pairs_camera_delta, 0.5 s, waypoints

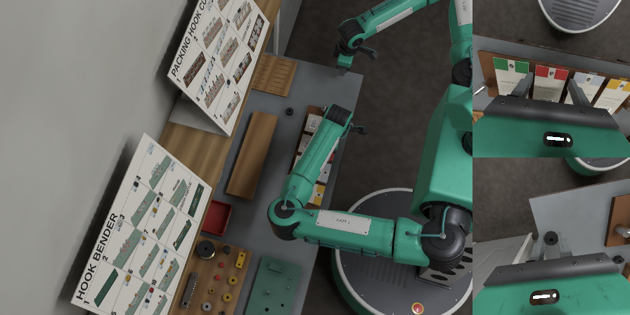R 386 -320 1997, 4 41 91, -30 87 -38, 27. L 317 -35 1878, 4 41 91, -29 88 -38, 74. Base. Camera 1755, -4 -41 -91

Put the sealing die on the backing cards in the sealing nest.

R: position x=+0 y=+0 z=+0 grip=-16 | L: position x=-134 y=-32 z=-20 rotation rx=+3.0 ry=-9.8 rz=+3.9 | base forward=+0 left=+0 turn_left=+0.0
